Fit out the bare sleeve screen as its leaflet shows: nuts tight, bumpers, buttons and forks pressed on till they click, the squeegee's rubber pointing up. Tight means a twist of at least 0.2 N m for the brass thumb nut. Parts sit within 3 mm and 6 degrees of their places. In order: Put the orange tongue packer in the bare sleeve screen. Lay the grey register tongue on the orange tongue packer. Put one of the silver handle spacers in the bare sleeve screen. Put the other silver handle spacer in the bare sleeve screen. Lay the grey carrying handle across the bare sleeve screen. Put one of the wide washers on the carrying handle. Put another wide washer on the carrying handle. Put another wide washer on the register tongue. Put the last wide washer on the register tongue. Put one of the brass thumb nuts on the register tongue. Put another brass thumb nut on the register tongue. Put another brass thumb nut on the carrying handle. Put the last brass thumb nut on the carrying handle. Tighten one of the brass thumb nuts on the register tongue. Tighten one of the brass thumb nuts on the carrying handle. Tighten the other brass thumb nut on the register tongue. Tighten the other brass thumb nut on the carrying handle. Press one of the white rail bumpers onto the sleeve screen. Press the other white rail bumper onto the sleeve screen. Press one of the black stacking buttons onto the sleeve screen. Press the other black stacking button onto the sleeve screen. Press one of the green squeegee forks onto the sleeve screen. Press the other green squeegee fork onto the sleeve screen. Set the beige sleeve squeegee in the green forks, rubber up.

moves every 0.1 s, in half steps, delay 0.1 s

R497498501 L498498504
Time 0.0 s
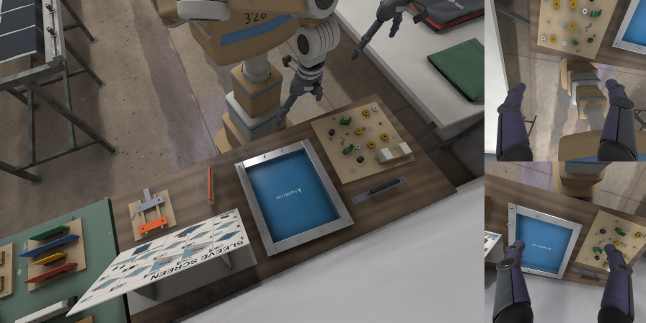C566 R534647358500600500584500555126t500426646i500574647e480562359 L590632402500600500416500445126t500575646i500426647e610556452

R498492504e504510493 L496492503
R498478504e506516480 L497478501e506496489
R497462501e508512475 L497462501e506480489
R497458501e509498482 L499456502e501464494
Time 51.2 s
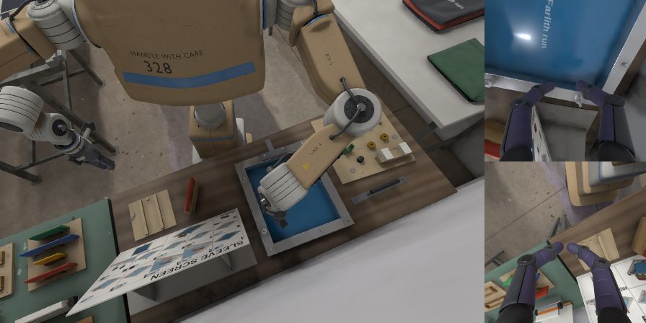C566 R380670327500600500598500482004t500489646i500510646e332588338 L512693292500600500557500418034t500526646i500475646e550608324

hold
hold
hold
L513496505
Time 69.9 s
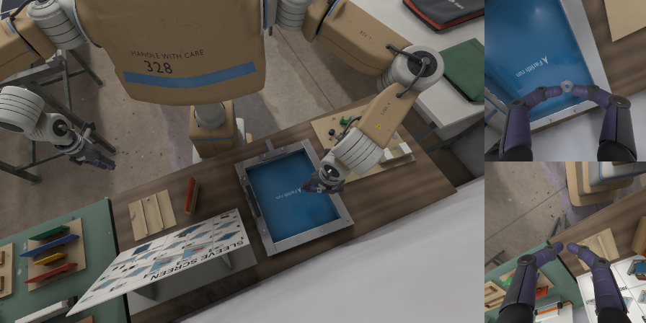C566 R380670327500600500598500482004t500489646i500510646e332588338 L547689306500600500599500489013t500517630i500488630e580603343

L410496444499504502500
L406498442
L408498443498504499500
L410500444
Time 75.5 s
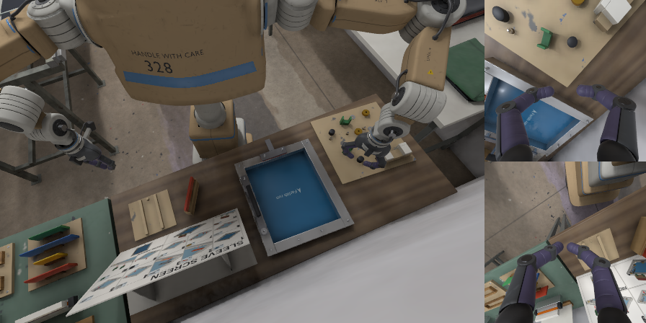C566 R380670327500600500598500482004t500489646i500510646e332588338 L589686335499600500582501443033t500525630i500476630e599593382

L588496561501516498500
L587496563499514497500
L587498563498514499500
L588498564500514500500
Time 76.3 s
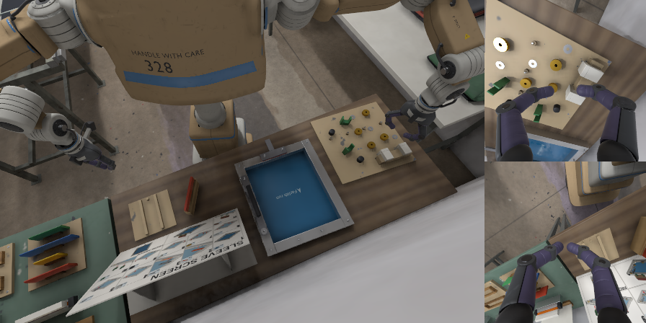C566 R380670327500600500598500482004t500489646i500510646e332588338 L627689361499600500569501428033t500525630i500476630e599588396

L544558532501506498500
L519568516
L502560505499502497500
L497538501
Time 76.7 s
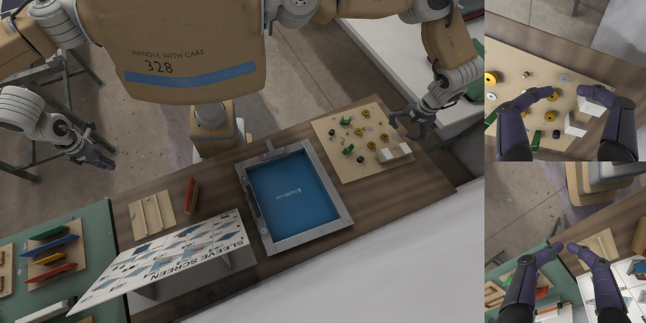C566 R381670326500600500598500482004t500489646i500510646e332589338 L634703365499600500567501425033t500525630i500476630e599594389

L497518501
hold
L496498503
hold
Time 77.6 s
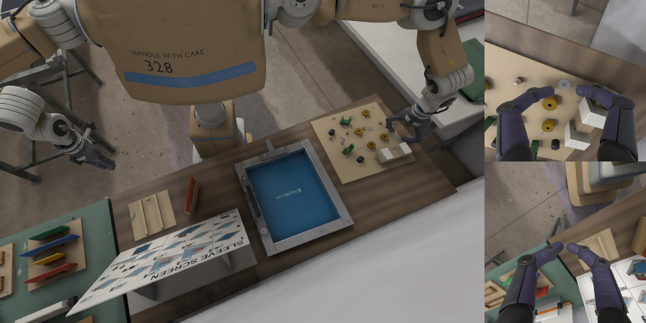C566 R380670327500600500598500482004t500489646i500510646e332588338 L633707366500600500567500426027t500521630i500478630e599597387

L494516503t500498500i500505500
Li500505500
L497502501t500503501
Li500504501
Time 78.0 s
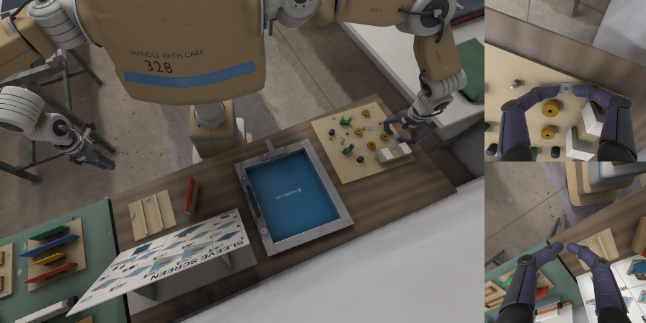C566 R380670327500600500598500482004t500489646i500510646e332588338 L633709366501600500567500426019t500519629i500484630e599598386

L497502501i500504501
hold
Li500504501
Li500504501
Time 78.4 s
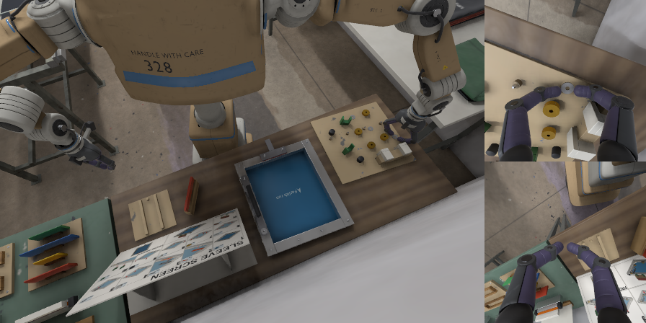C566 R380670327500600500598500482004t500489646i500510646e332588338 L632709366501600500567500426017t500521629i500487629e599598387

hold
Li500504501
Lt500497501i500501500
L501488498t500495499i500504498
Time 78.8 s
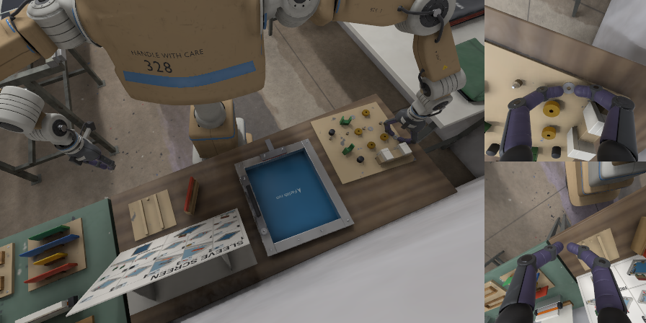C566 R380670327500600500598500482004t500489646i500510646e332588338 L632709366501600500567500426015t500521629i500490630e599598387

L499470497t500493498i500506496
L489448499500498500500
L472436497500496500500t500493497i500508496
L446444487499492502500
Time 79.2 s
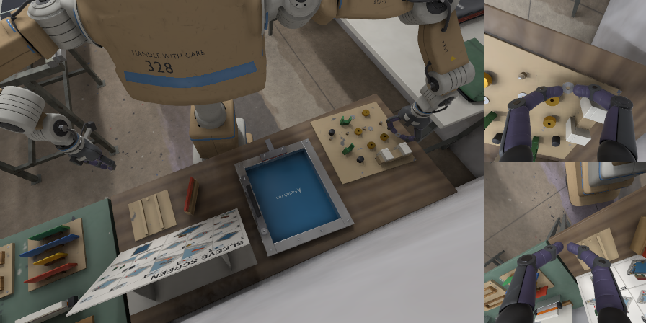C566 R381670326500600500598500482004t500489646i500510646e332588338 L631702365501600500568500427014t500520630i500489630e599594390

L421458479499488502500
L405474475501484503500
L398486474501482503500
L399494472499480502500
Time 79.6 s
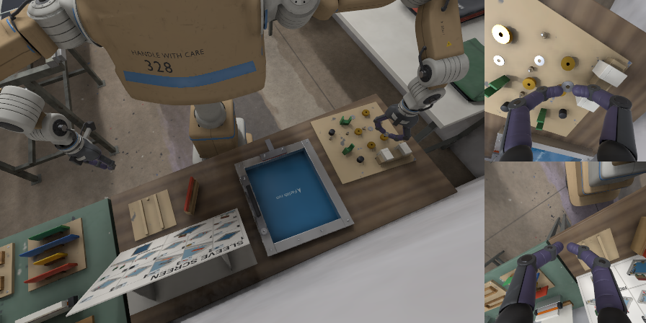C566 R380670327500600500598500482004t500489646i500510646e332588338 L611694360500600500576500435013t500518630i500490630e599586398

L398496471499478502500
L395496472502476501500
L395496472502474501500
L398496471499472502500
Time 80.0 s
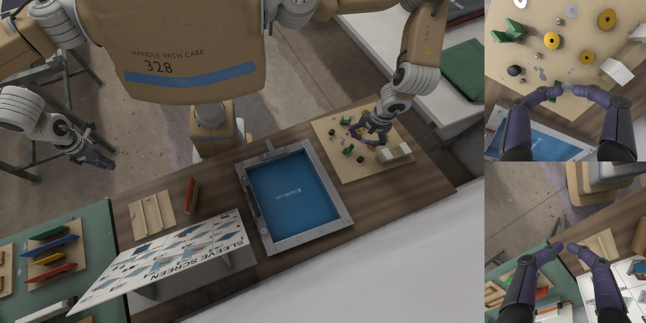C566 R380670327500600500598500482004t500489646i500510646e332588338 L589694353501600500587500450013t500518630i500489630e599589393

L399496472499472502500
L398496474499472502500
L398496474502472501500
L396496471502472501500
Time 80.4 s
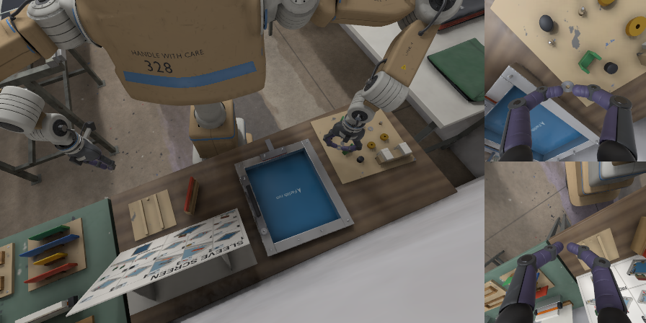C566 R380670327500600500598500482004t500489646i500510646e332588338 L567694347500600500595500469013t500518630i500489631e598597381

L398496471500472500500
L397496473500470500500
L397496473500470500500
L398496471500472500500
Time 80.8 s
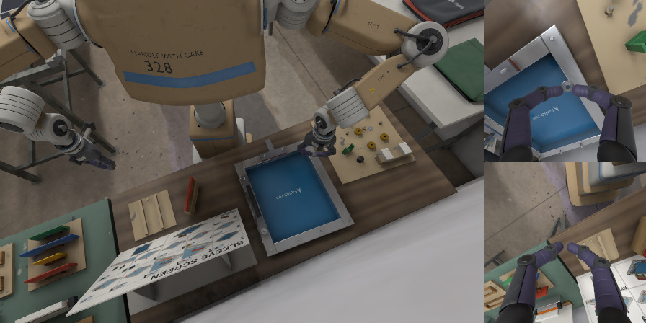C566 R380670327500600500598500482004t500489646i500510646e332588338 L547693341500600500599500487013t500518630i500489631e593606366

L398496471500472500500
L398496474502474501500
L401496473502476501500
L397496473500476500500
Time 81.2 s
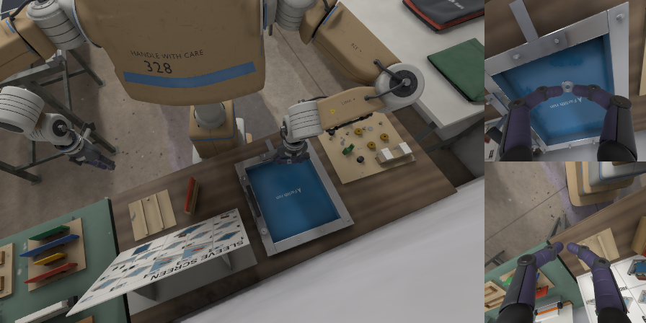C566 R380670327500600500598500482004t500489646i500510646e332588338 L523693334500600500600500509013t500518630i500489631e572611338

L398494474500476500500
L401496473500480500500
L403498474499482502500
L413500477499486502500
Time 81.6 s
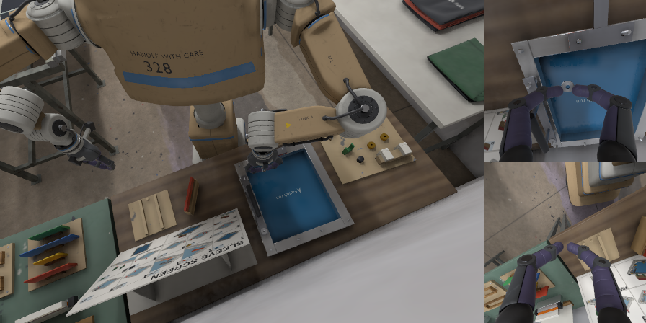C566 R380670327500600500598500482004t500489646i500510646e332588338 L501693327500600500597499525013t500518630i500489631e550611325

L429502481499490502500
L456506489497494501500
L479510496
L495510502
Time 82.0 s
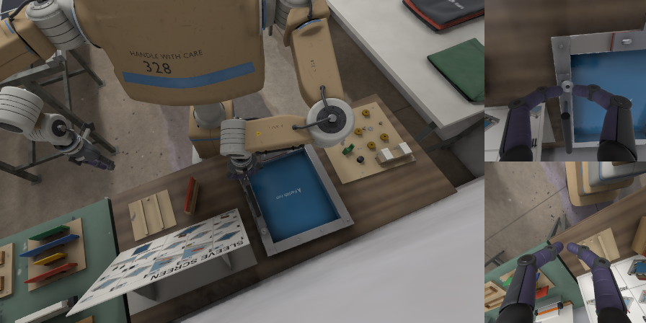C566 R380670327500600500598500482004t500489646i500510646e332588338 L490694324501600500595500530013t500518630i500489631e540611322

L501504503
hold
hold
hold
hold
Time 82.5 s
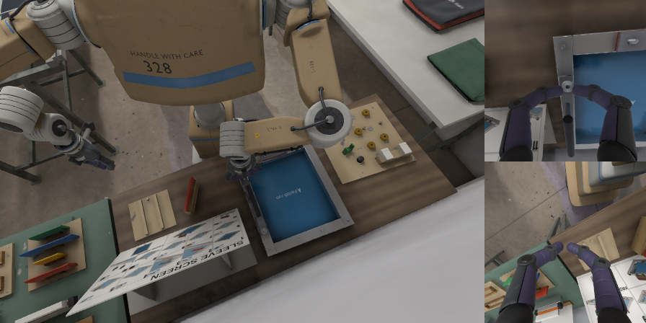C566 R380670327500600500598500482004t500489646i500510646e332588338 L489695324500600500596500530013t500518630i500489631e539612322

hold
L502500501
L501502498502500501500
L500504496
L500504496
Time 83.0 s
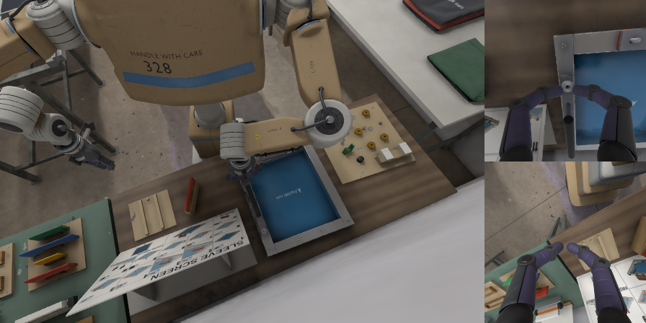C566 R380670327500600500598500482004t500489646i500510646e332588338 L489696324500600500596500530013t500518630i500489631e539613323

L501506498
L501508503
L501510503
L502510501
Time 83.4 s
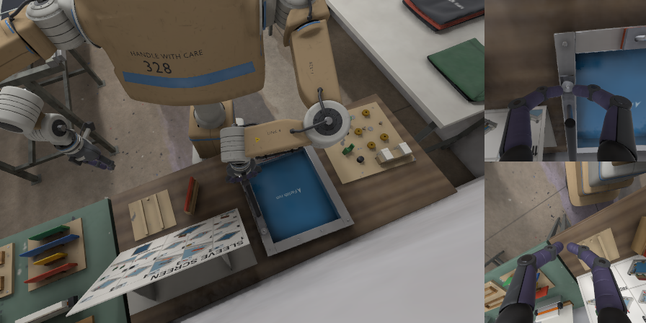C566 R380670327500600500598500482004t500489646i500510646e332588338 L489698323500600501596500529013t500518630i500489631e539614323

L502510501
L501508503
L501506503
hold
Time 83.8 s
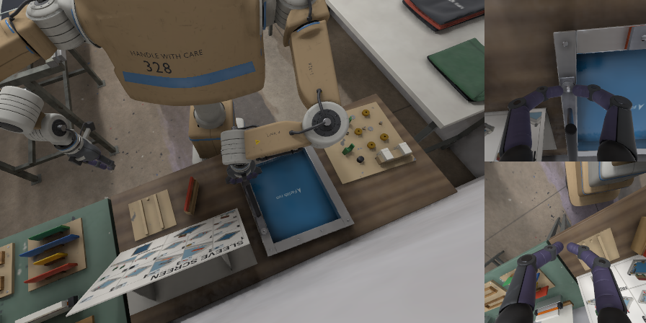C566 R380670327500600500598500482004t500489646i500510646e332588338 L489700323500600500596500529013t500519629i500489630e538615323

hold
Lt500495498i500506497
L503500504t500499499i500502499
L503498504t500501500i500499500
Lt500504500i500497500
L501494503t500506500i500493500
L501482503t500510501i500487501
L502468501t500506501
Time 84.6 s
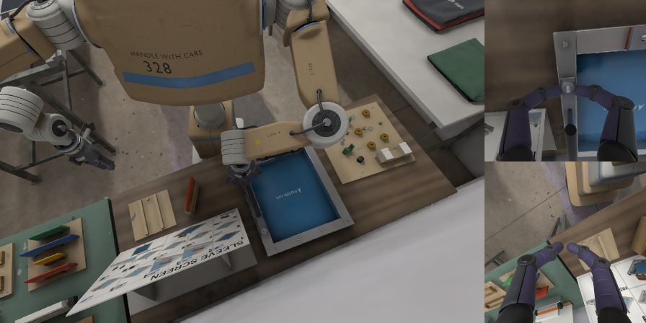C566 R380670327500600500598500482004t500489646i500510646e332588338 L489700323500600500596500530021t500523629i500486630e538614323

L504458502t500501500
L503456504t500497500i500497500
L501464503
L502476501
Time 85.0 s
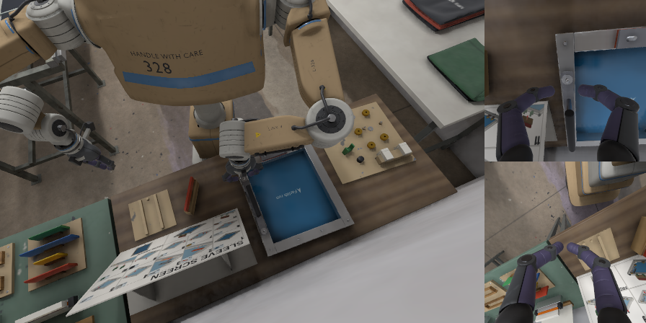C566 R380670327500600500598500482004t500489646i500510646e332588338 L489692323500600500596500530033t500526630i500476631e539610322

hold
hold
L501498503
B497501506
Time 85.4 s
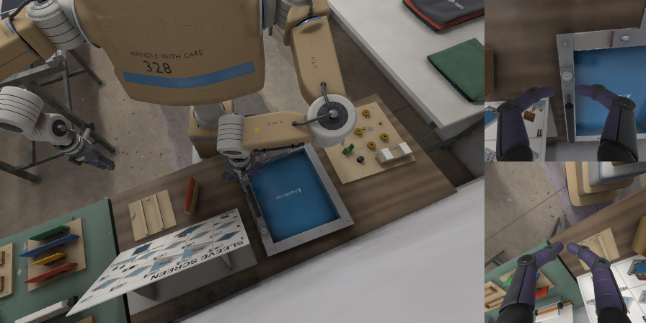C566 R380670327500600500598500482004t500489646i500510646e332588338 L489689323500600500596500530032t500525630i500476631e539607321

B488504521
B479507538
B474508548
B472508549
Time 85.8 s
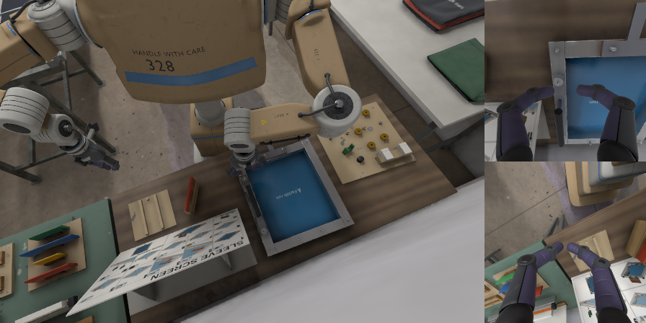C566 R387670327500600500600500490004t500489646i500510646e340588333 L496689332500600500593500537032t500525630i500476631e548607337

B477507541
B487505524
hold
hold
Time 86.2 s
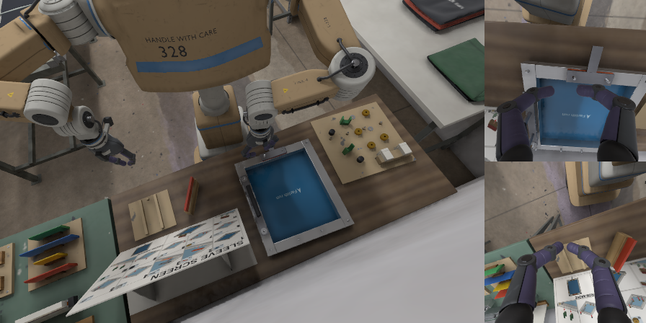C566 R397670330500600500600500500004t500489646i500510646e347588331 L504689345499600500589500546032t500525630i500476631e553607351

hold
L501496507
hold
hold
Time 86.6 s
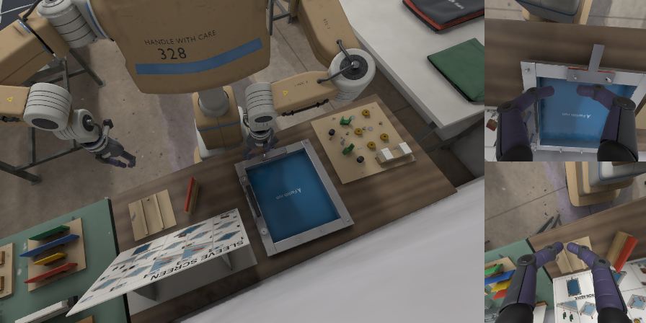C566 R396670328500600500600500500004t500489646i500510646e347588331 L504689344500600500589500546032t500525630i500476631e554607351

hold
hold
L512498506
L532500512500498500500
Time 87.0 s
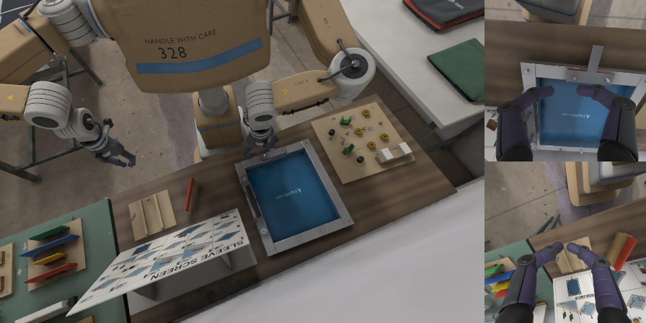C566 R396670328500600500600500500004t500489646i500510646e347588331 L504689344500600500589500546032t500525630i500476631e555607351

L558504519500494500500
L581508526500490500500
L594510531500486500500
L599510531500484500500
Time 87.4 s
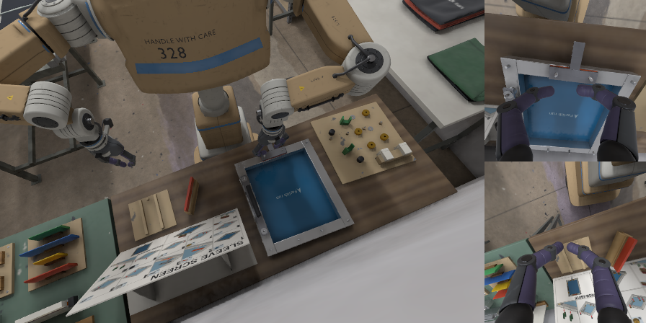C566 R396670329500600500600500500004t500489646i500510646e347588331 L519691348500600500586500551032t500525630i500476631e570608360

L597510530500482500500
L599510531500482500500
L599510531500482500500
L599510531500480500500
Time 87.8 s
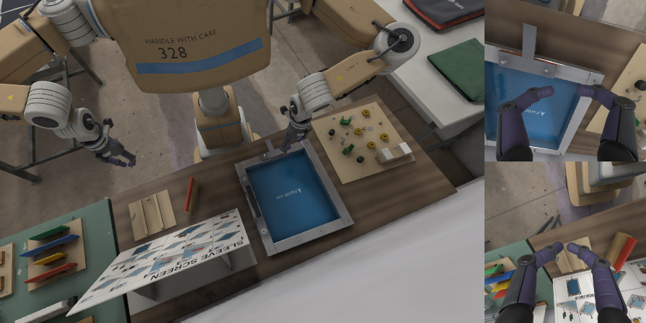C566 R396670329500600500600500500004t500489646i500510646e347588331 L540694354499600500579501562032t500525630i500476631e587607377

L600510529501478498500
L600508529501478498500
L599510531500478500500
L596510532498478499500
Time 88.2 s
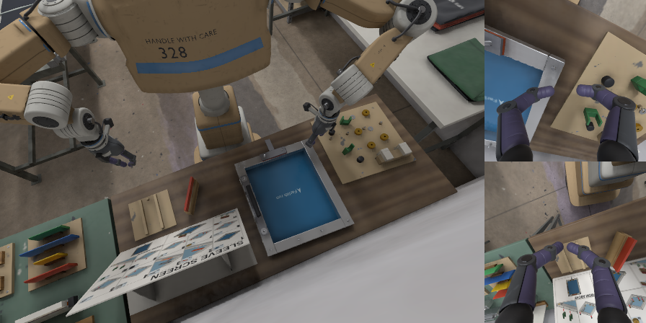C566 R397670329500600500600500500004t500489646i500510646e347588331 L559696360500600501569500572032t500525630i500476631e596605391

L597508530498478499500
L598508528500480500500
L595508529500482500500
L597508530499482497500
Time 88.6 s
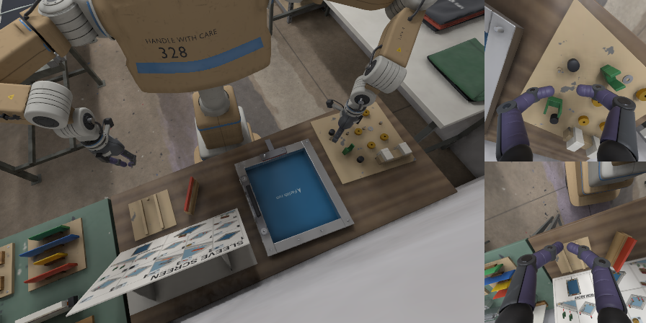C566 R397670329500600500600500500004t500489646i500510646e347588331 L583699367499600500555500583032t500525630i500476631e601600410

L594510531499484497500
L592510527498486499500
L584512526500488500500
L568512522501490498500
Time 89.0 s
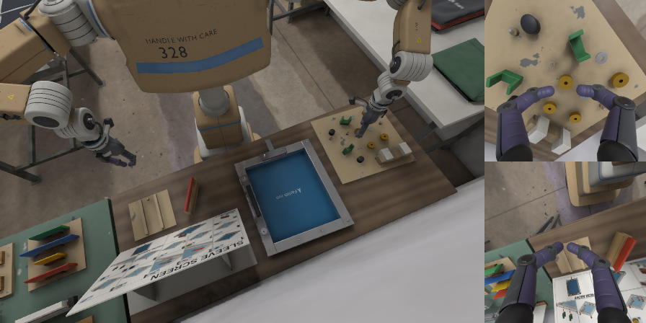C566 R397670329500600500600500500004t500489646i500510646e347588331 L604702373499600500545500589032t500525630i500476631e602599416

L544512516499494497500
L520512508
L504508505
L499502502
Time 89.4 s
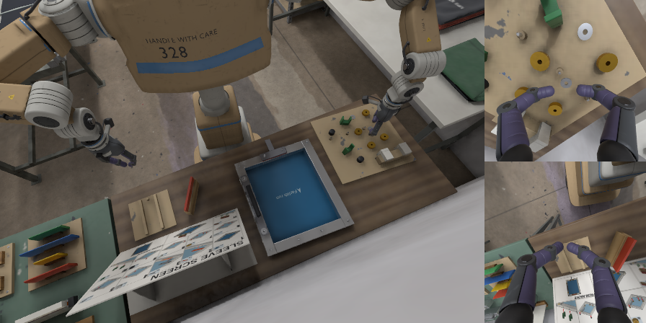C566 R397670329500600500600500500004t500489646i500510646e347588331 L613705375499600500542500591032t500525630i500476631e601600416

hold
hold
Lt500499500i500501500
L497504501t500495500i500505500
L497514501
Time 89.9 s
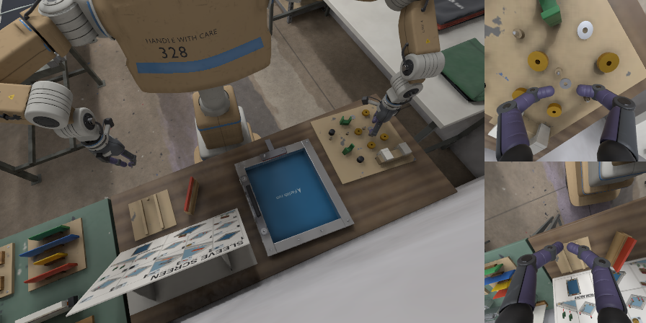C566 R397670329500600500600500500004t500489646i500510646e347588331 L613706375500600500542500591031t500524630i500477631e601600415

L496518503t500496500i500505500
L496514503t500497500i500505500
L497506501i500505500
Lt500498500i500505500
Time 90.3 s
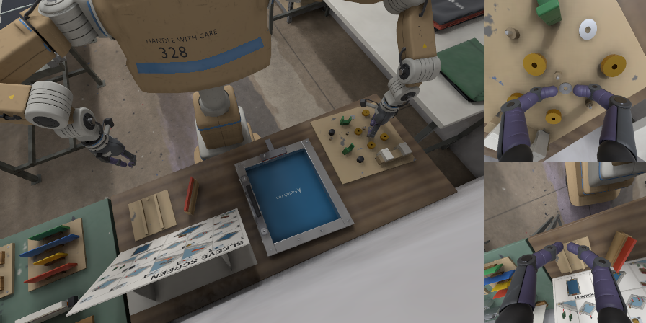C566 R397670329500600500600500500004t500489646i500510646e347588331 L613709375500600500542500591020t500519630i500482630e601602414

L499502502t500497501i500504501
Lt500497501i500504501
Lt500497501i500504501
Lt500501500i500500501
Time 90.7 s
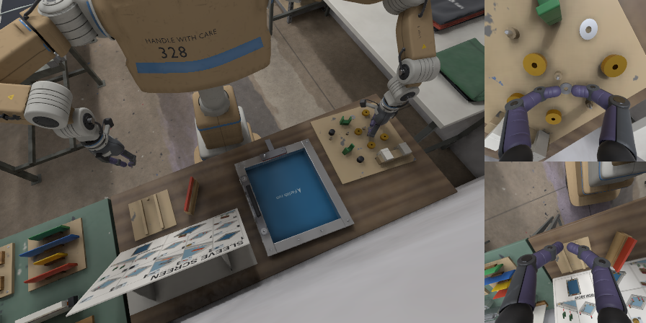C566 R397670329500600500600500500004t500489646i500510646e347588331 L613709375500600500542500591013t500516630i500487630e601602414

Lt500499499i500503498
Lt500497498i500506497
Lt500496498i500507496
L498502504i500507497
L498490504t500495498i500508497
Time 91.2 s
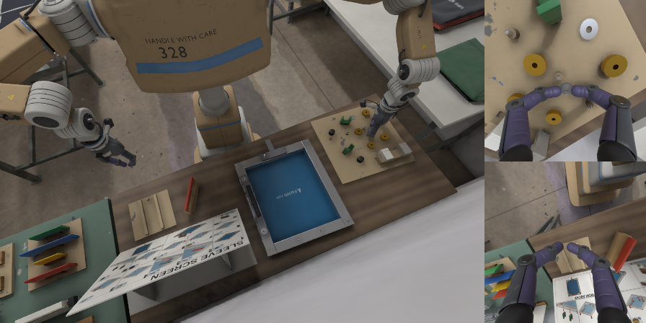C566 R397670329500600500600500500004t500489646i500510646e347588331 L613709375500600500542500591013t500517629i500487630e601602414

L499472502
L488456498500502500500
L469448495500506500500
L446452487500512500500
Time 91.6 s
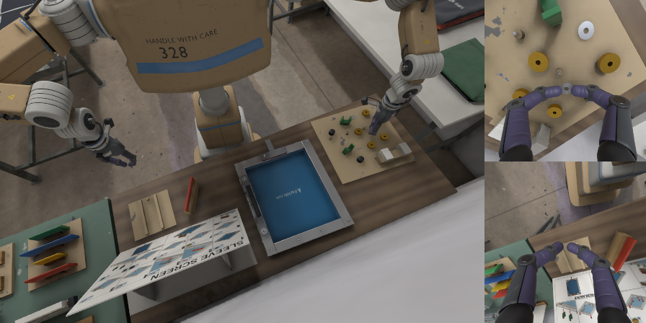C566 R397670329500600500600500500004t500489646i500510646e347588331 L611703375500600500543500590013t500517630i500487630e602598417

L419464478500518500500
L406478473502524501500
L399488472502530501500
L398492474500532500500
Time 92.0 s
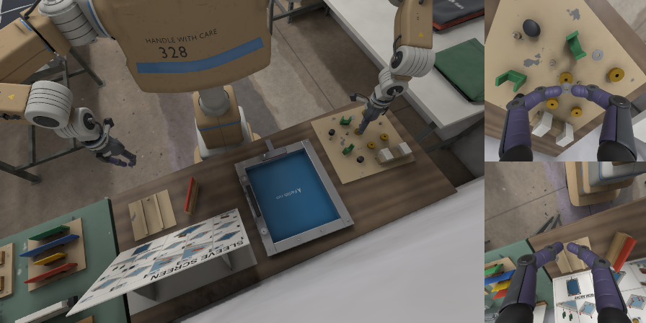C566 R397670329500600500600500500004t500489646i500510646e347588331 L597697371500600500554500584013t500517630i500487630e602598416

L398494474499534502500
L397494473501536503500
L400494475502536501500
L400492475500536500500
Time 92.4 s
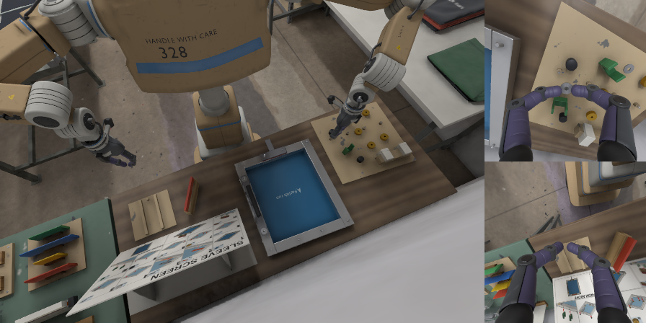C566 R397670329500600500600500500004t500489646i500510646e347588331 L572696364500600500576500565013t500517630i500487630e599605401

L400492475500536500500
L400494475500534500500
L398494476502532501500
L398494476502530501500
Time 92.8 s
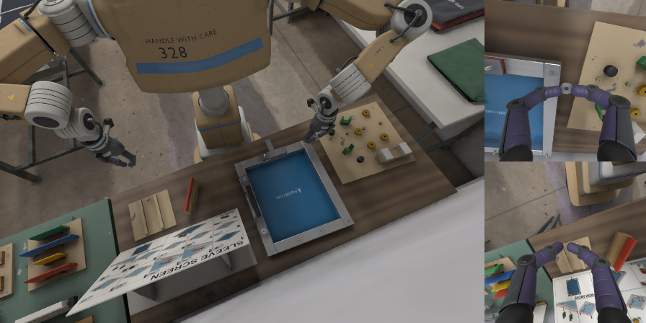C566 R397670329500600500600500500004t500489646i500510646e347588331 L550695358500600500590500543013t500517630i500487630e590611382

L400496475500526500500
L413498477500522500500
L428500483500516500500
L453506491499508502500
